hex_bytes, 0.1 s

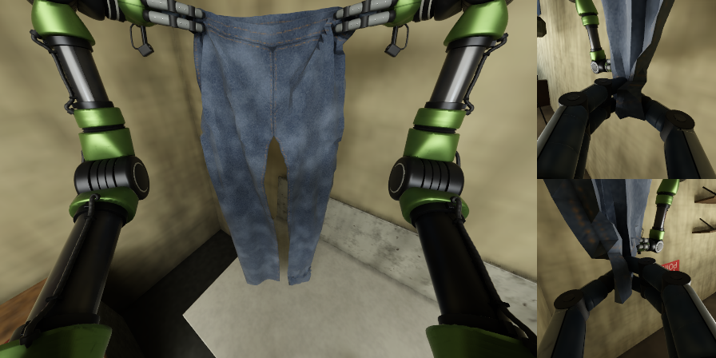R 158 -49 519, -98 17 9, -10 0 -100, 0, tips 0 -8 145, 12 4 147, -12 4 147. L -154 -50 518, 98 17 8, -8 1 100, 0, tips 0 5 145, 12 -7 147, -12 -7 148. Base. Head 0 36. Camera 1021, 0 58 81, 100 0 0

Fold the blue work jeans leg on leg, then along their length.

7FB801814800800800FFF8008008008008008008008008008058037EC800800800FFF800800800800800800800800800802804801800800
